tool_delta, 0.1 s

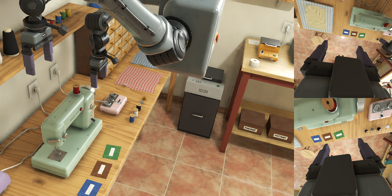R -155 797 1273, 0 100 0, 30 0 95, 93. L -305 528 913, 0 100 0, 30 0 95, 94. Base. Camera 1940, 5 57 82, 100 -9 0

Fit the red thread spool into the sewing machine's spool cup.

done
